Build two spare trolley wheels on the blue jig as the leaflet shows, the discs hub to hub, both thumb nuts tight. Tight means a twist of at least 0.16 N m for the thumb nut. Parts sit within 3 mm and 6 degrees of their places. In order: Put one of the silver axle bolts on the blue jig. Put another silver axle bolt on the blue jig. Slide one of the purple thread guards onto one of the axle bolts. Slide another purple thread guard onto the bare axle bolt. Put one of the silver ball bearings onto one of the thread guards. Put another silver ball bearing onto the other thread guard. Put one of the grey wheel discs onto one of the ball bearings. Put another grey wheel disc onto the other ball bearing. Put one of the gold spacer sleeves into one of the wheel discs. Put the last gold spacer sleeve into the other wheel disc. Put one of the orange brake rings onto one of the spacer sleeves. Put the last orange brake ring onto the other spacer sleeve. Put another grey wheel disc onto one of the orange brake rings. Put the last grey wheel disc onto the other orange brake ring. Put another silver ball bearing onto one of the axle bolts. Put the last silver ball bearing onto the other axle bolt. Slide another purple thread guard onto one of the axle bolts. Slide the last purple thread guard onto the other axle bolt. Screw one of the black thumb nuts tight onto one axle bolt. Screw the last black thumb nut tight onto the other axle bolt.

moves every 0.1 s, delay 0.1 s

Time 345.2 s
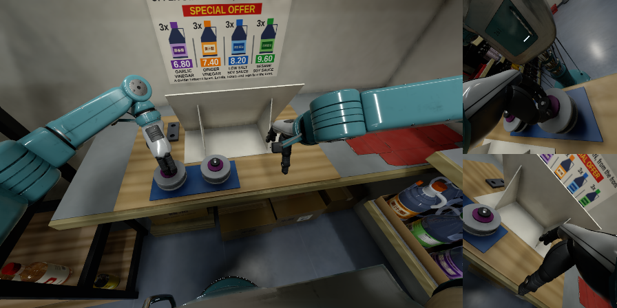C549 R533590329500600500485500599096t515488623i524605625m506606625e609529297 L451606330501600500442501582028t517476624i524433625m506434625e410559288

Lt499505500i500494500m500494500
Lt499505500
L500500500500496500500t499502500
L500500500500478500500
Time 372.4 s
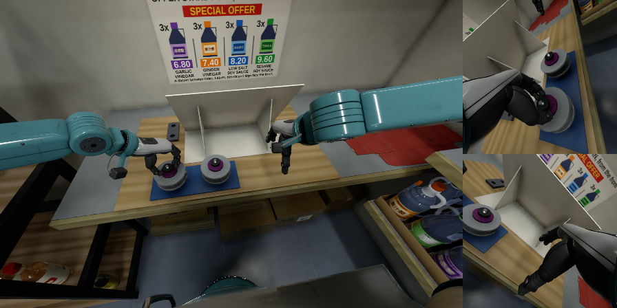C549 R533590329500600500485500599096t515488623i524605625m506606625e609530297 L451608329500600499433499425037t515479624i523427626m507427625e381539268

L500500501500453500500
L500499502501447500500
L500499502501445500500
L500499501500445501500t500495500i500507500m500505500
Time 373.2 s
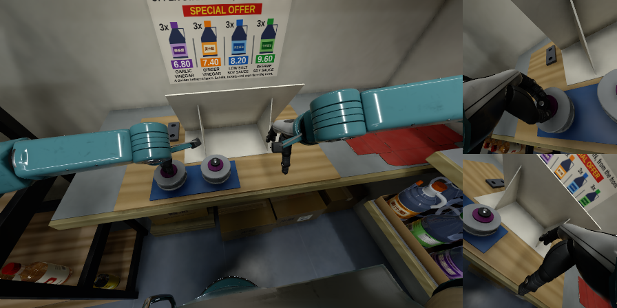C549 R533590329500600500485500599096t515488623i524605625m506606625e609529297 L451607330502600500569499427028t514475625i524433626m507432626e397554282

L500500500499445501500t501496499i500503499m499502499e541477524
L500499499499469501500t502489498i499504499m499504498
L500499500499511501500t502483496i499507498m499506497e495488499
L499500500500542500500t502484496i499508498
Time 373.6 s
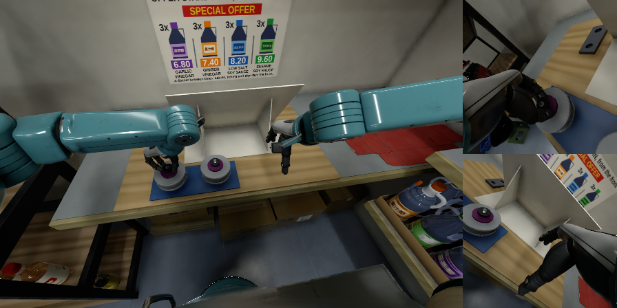C549 R533590329500600500485500599096t515488623i524605625m506606625e609529297 L451608329501600500596499474025t515474624i524435626m506433625e412547291

L499500499500553500500t501484495i499510497m500508497e464483482
L500499499500555500500t501484496
L500499500500555500500t500485496
L500499500500555500500e461491469
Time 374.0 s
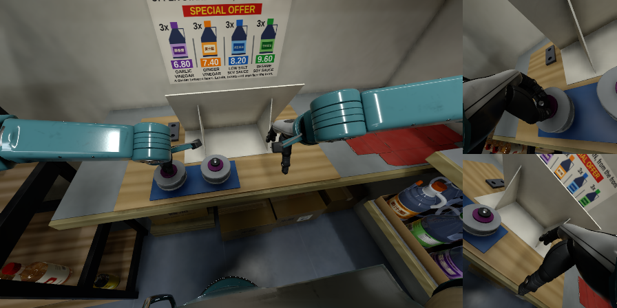C549 R533590329500600500485500599096t515488623i524605625m506606625e609529297 L451607329500600499552499415024t516473624i525435625m506434625e399540285

L500500500500555499500
L500500500501553499500e472491471
L499500499500549499500
L499500499500545499500
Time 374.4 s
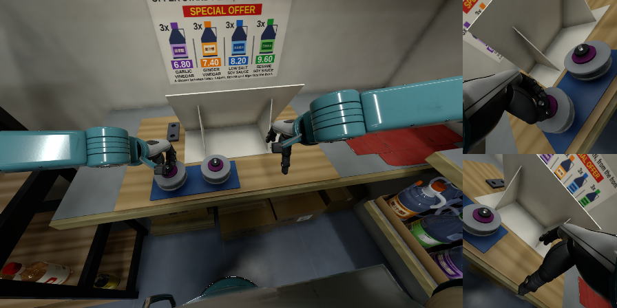C549 R533590329500600500485500599096t515488623i524605625m506606625e609529297 L451608329500600500477499403024t515473624i525435625m506434625e385537273

L500500500500539499500
L499500500500533499500
L499500501500530500500
L500500502501531500500e500513502
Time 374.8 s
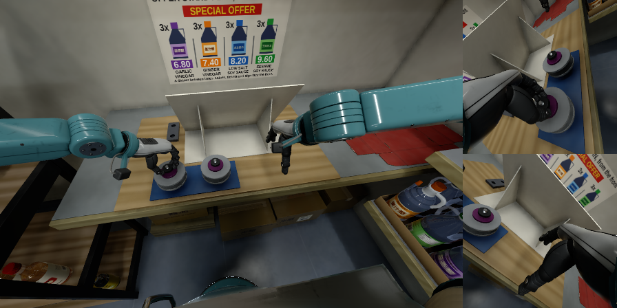C549 R533590329500600500485500599096t515488623i524605625m506606625e609529297 L451608329500600499430499429024t515473624i525435625m506434625e382533269

L500500501501533500500e500531503
L499499500500535499500e502537504
L499500500500539499500
L500500500500547500500
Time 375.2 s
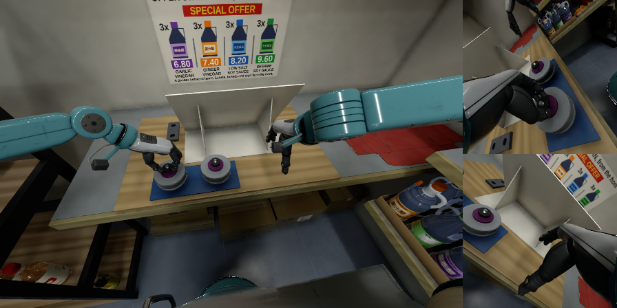C549 R533590329500600500485500599096t515488623i524605625m506606625e609529297 L450607329500600499405500470024t515473624i525435625m506434625e383542270

L501500500501552500500
L501500500501554500500
L500500500500555500500t500491498i499505499m500504499e545502534
L500500501500555501500t500499500i500501500m500501500
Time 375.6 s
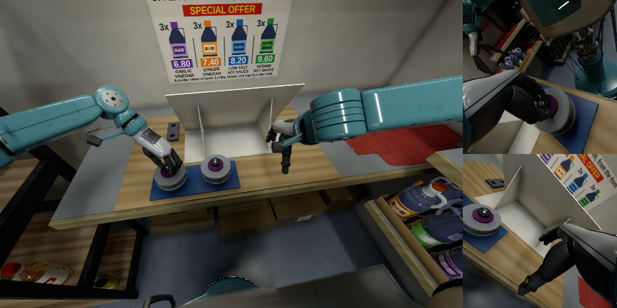C549 R533590329500600500485500599096t515488623i524605625m506606625e609529297 L451607329501600500410501543024t515473624i525435625m506434625e394549280

L501499501501545501500t500501500i500499500m500499500
L501500500500524501500t500502500i500499500m500498500
Lt499501500i500498500m500497500
Lt499502500i500497500m500497500
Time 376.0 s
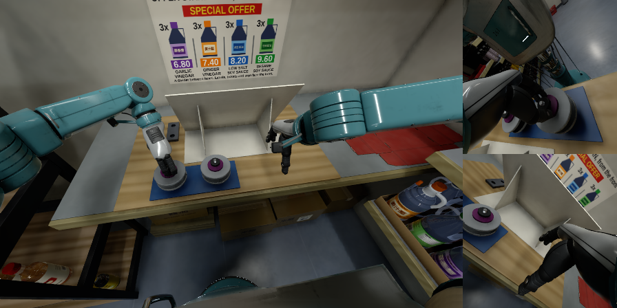C549 R533590329500600500485500599096t515488623i524605625m506606625e609529297 L451607329502600499442502582028t516476625i525434626m506433625e409549290

Lt499504500i500493500m500495500
Li499494500
L499500500501490501500t500502500
L499500500501468501500e471498485
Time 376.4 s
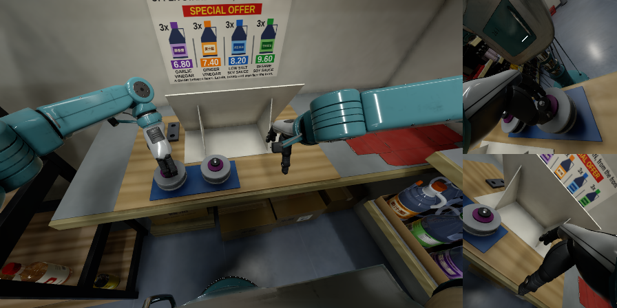C549 R533590329500600500485500599096t515488623i524605625m506606625e609529297 L451607329501600500441501581037t515480625i524427626m506428625e410549290

L499500500500450500500
L499500500500444499500e453497468
L500500500500444499500
L500499500500444499500
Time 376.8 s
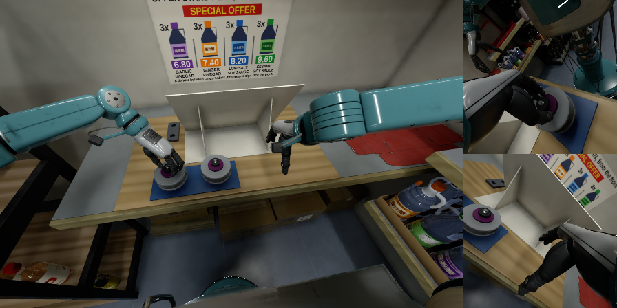C549 R533590329500600500485500599096t515488623i524605625m506606625e609529297 L451608330499600500403499524038t515480625i524427626m506427625e395548281

L500499500500448499500e472482473
L500499500500456499500
L500500500500462499500
L500500500500465499500e495479493
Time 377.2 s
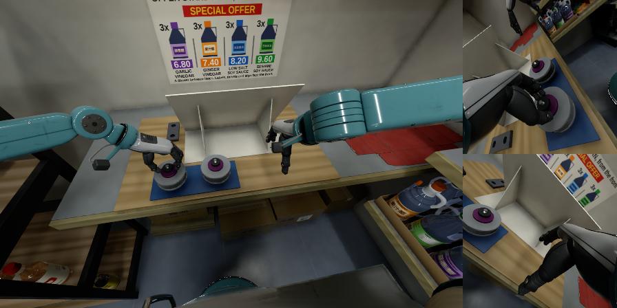C549 R533590329500600500485500599096t515488623i524605625m506606625e609529297 L450608330499600499410499456038t515480625i524427626m506427625e383542270

L501499499500467500500
L501499499500468500500
L501500500500468500500
L500500501500463500500e503507505
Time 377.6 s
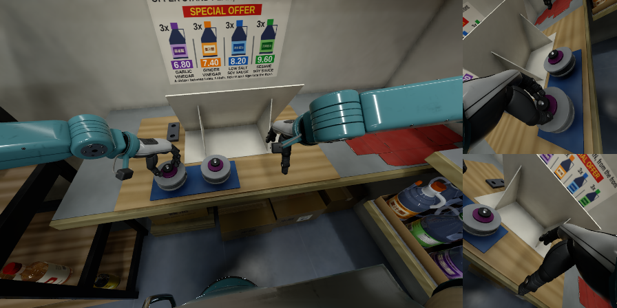C549 R533590329500600500485500599096t515488623i524605625m506606625e609529297 L451608329500600499441499419038t515480625i524427626m506427625e381536269

L500500501500455500500
L500500501501449500500
L500499501501445500500e527508528
L500500501500444500500
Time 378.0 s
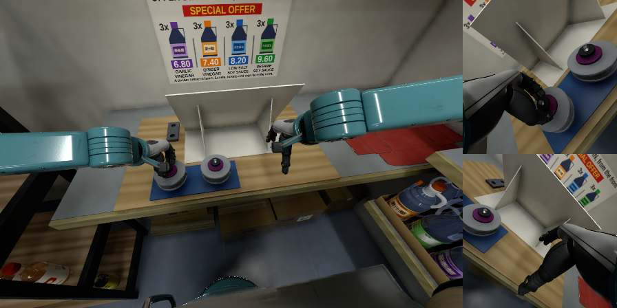C549 R533590329500600500485500599096t515488623i524605625m506606625e609529297 L451607329501600499504499400038t515480625i524427626m506427625e385540273

L500500501500443501500e540507533
L500501500499443501500t500494500i500506500m500504500
L501500499499443501500m500505500e544502527
L501501498499443501500t500494500i500506500m500505500e545489524
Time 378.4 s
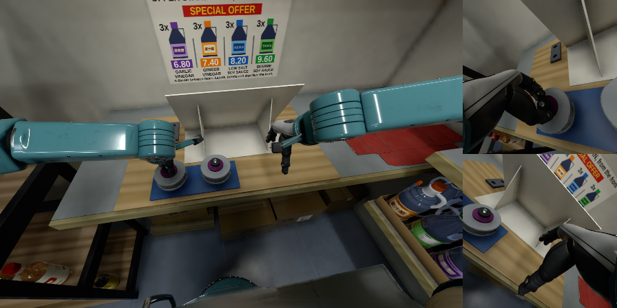C549 R533590329500600500485500599096t515488623i524605625m506606625e609529297 L451607330502600500576499435033t515477625i524429626m506429625e400543286

L500499500499443501500t500498500i500507500m500505500e541492519
L500499500499451501500t500501500i500506500m500505500
L500500499499473501500i500501500m500502500
L500501499500492500500t501491498i499503499m500502499
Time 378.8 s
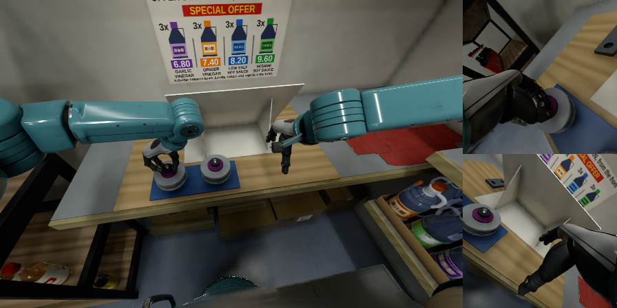C549 R533590329500600500485500599096t515488623i524605625m506606625e609529297 L450607329500600500600500503027t514476625i524435626m506434626e416542293

Lt502483496i499506498m500504498
L501500500500508500500t502478494i498510497m500507497
L500500500500529500500m500508497
L500500500500547500500i498511497m500509497e477484491
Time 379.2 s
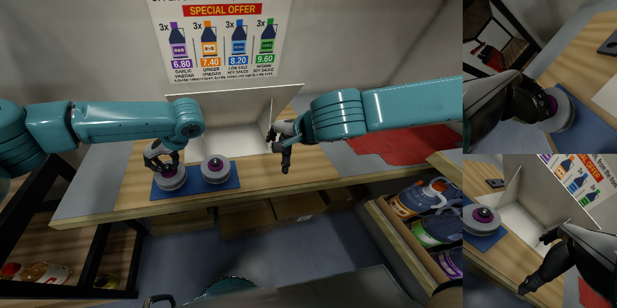C549 R533590329500600500485500599096t515488623i524605625m506606625e609529297 L451607329500600500600500496024t515473624i524434626m506434625e417543293

L499500500500555500500
L500500500500556500500
L500500500500555500500e461486477
L500500500500555499500
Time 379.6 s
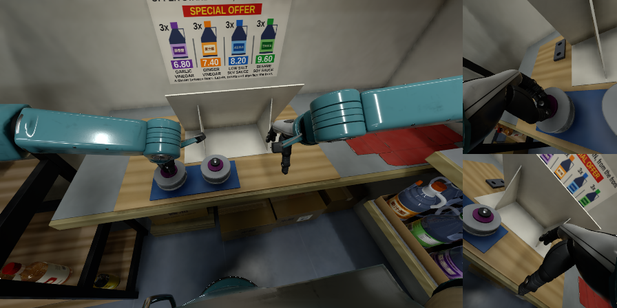C549 R533590329500600500485500599096t515488623i524605625m506606625e609529297 L451608330500600500567500426024t515473624i524435626m506434625e405537288

L500500500500555499500e460491469
L500500500500555499500
L500500500500556500500e471492471
L499500499500551499500
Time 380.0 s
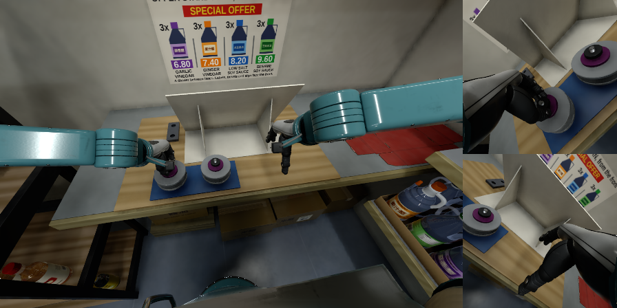C549 R533590329500600500485500599096t515488623i524605625m506606625e609529297 L451608329500600500492500400024t515473624i524435626m506434625e389533276

L499500500500539499500e493485489
L500500500500529499500
L500500500499525499500
Re500500501 L499500501499524500500e504492502
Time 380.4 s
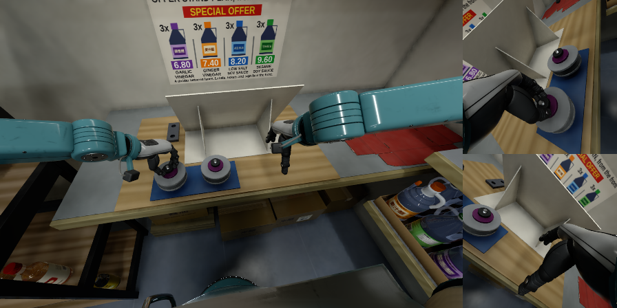C549 R533591329500600500485500599096t515488623i524605625m506606625e609530297 L451608329500600500441500419024t515473624i524435626m506434625e384528271

L499500502500524500500t501483495m500507497e498510501
L500500501501526500500t501484496i498510497e492526497
L500500500500528500500
L500500500500531500500t501482495i498511497
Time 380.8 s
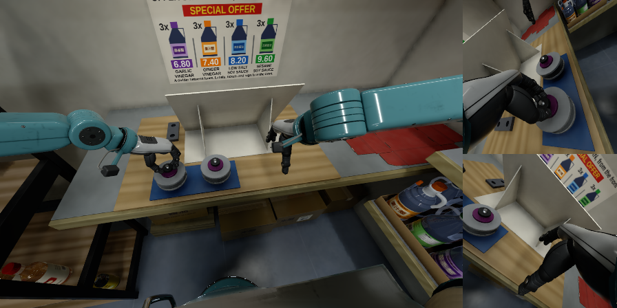C549 R533590329500600500485500599096t515488623i524605625m506606625e609529297 L451608330500600500416500445024t515473624i524435626m506434625e384530270

L500500500500531499500t500481494m500508497
L500499500501520499500
L500499500501508500500
hold
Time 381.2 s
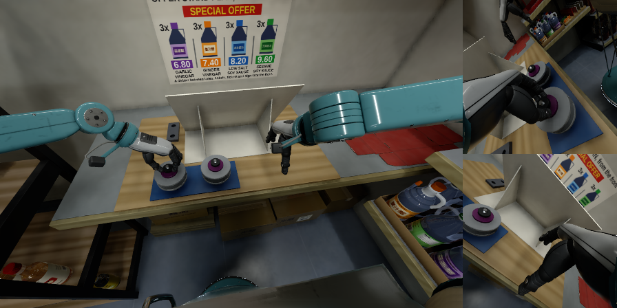C549 R533591329500600500485500599096t515488623i524605625m506606625e609529297 L451608329501600500403501477024t515473624i524435626m506434625e385540272

hold
hold
L500500500500513500500
L500500500500527500500
L501500500500533500500
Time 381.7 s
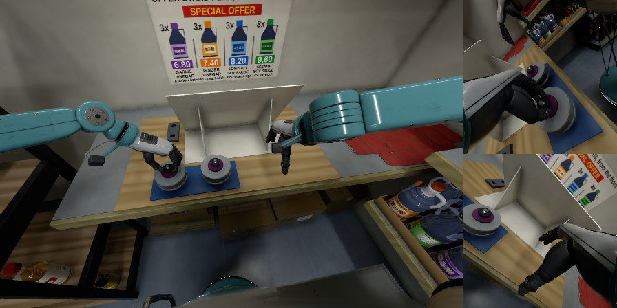C549 R533590329500600500485500599096t515488623i524605625m506606625e609529297 L450608330500600500401500484024t515473624i524435626m506434625e386541274

L501500500500531500500e520505519
L500500499500520500500
L500499499
Lt496481494i499512496m500506497
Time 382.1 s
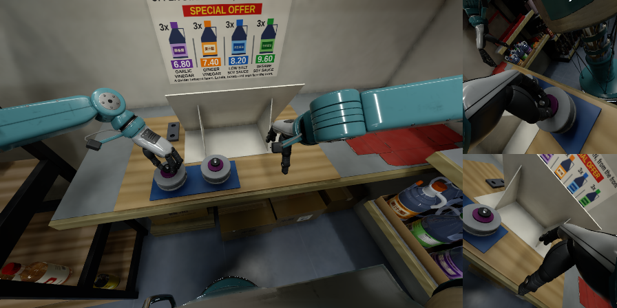C549 R533590329500600500485500599096t515488623i524605625m506606625e609529297 L451607329501600500403501524023t518473624i524434626m506435625e393543280

hold
Lt495482495
L500500499500503500500
L500500499500514500500
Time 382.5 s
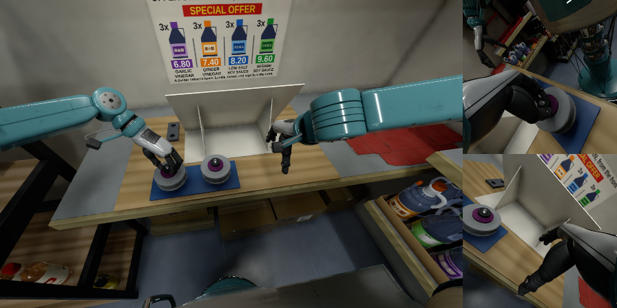C549 R533590329500600500485500599096t515488623i524605625m506606625e609529297 L451607329501600500403501525023t518473624i525435626m506435624e393543280

L500499500500524500500
L500499500500519500500
Lt494481494m501506498
hold
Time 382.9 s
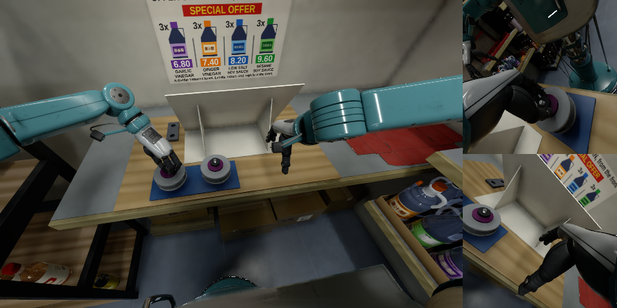C549 R533590329500600500485500599096t515488623i524605625m506606625e609529297 L450607329501600500412501547023t518473624i525434626m506435624e398545284

L500500499500501500500
hold
Lt495486497i498509498m500505499
L500499499500497500500t498495499i499503499m500502499
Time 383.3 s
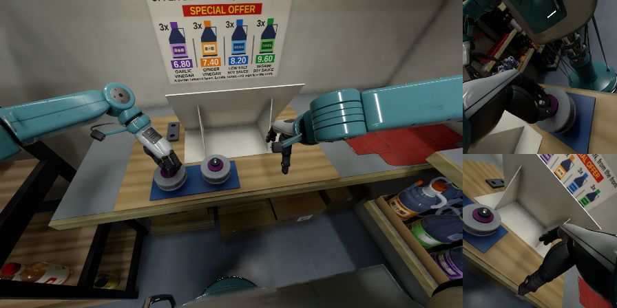C549 R533590329500600500485500599096t515488623i524605625m506606625e609529297 L451607329501600500412501547023t518473624i525435626m506435625e398545284

L500499499500493500500t500501500i500499500m500499500
L500500500500492500500i500499500m500498500
L500500500500492500500t500501500i500498500m500498500
L500500500500494500500t500502500i500497500m500498500
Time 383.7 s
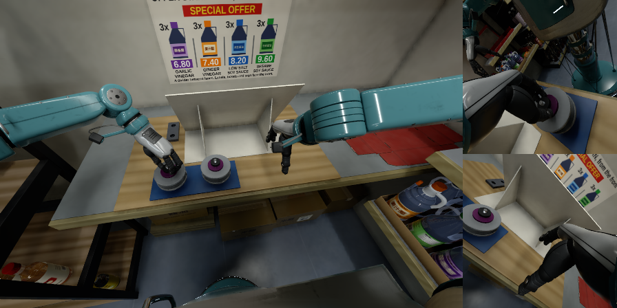C549 R533590329500600500485500599096t515488623i524605625m506606625e609529297 L451607329501600500408501539027t518475625i524433626m506433625e396545283

L500500500500494500500t500505500i500493500m500494500
L500500500500482500500t498505499e487493490
L499500500500468500500t497495499i499506499m501503500
L499500500500461500500t498494500i499507500m501504501
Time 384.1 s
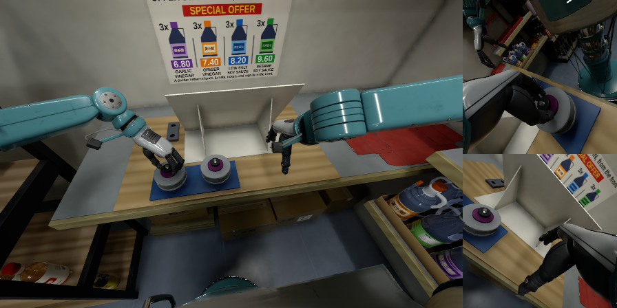C549 R533590329500600500485500599096t515488623i524605625m506606625e609529297 L451607329500600500402500519037t517480624i524427626m506428625e393544280

L500500500500462500500t499495500m500504500
L501499500500476499500t500501500i500501500m500502500e488489487
L500500500500491499500t501489497i499506498m499506497
L500500500500498500500t502476493i499512496m499512496
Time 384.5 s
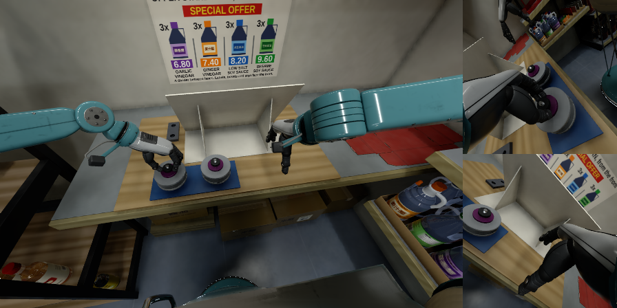C549 R533590329500600500485500599096t515488623i524605625m506606625e609529297 L451607330501600500403501476028t515476624i524433626m507432626e385540273

Lt503471491i498514496m499513495
L500499500500503500500t502478494i499510497m500510497
L500499500500508500500t502478493i498512496m500510496
L500500500500518500500
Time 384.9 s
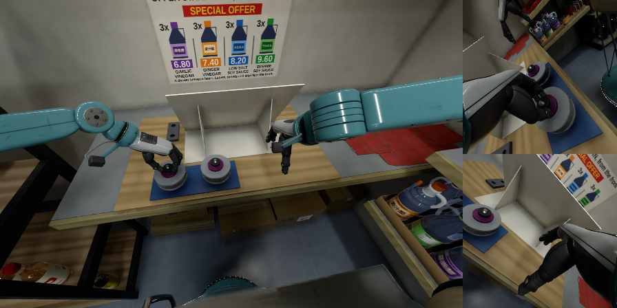C549 R533590329500600500485500599096t515488623i524605625m506606625e609529297 L451607329500600500402500478024t515473624i524435625m506434625e385539273

L500500500500527500500m500511496
L500500500500531500500
L501500500500532500500t499475491i498514496m500511496e521505518
L500500499500532500500t497472489i498516495m500512495
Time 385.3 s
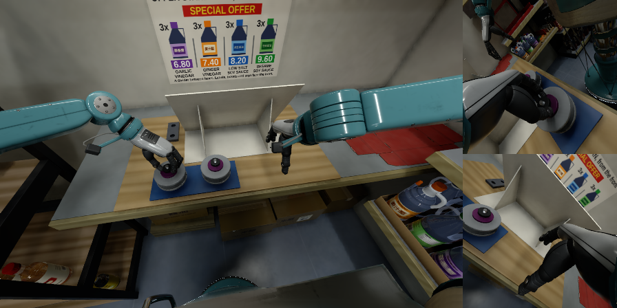C549 R533590329500600500485500599096t515488623i524605625m506606625e609529297 L451608330501600500401501516023t521473624i523434625m506436625e390543277

L500499500500530500500t495469487i498518494m500512494
L500500500500519500500t494470488i498516494m500513494
Lt491471488
L500499500
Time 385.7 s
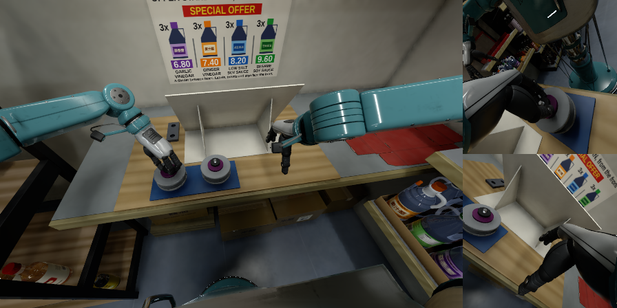C549 R533590329500600500485500599096t515488623i524605625m506606625e609529297 L450608329501600500412501547020t524471623i524436625m505436624e398545284

L500499500500501501500
Lt489471488i498515495
hold
Lt496478492i498511496m501510496
L500500500500497500500t496492498i499504499m500503499
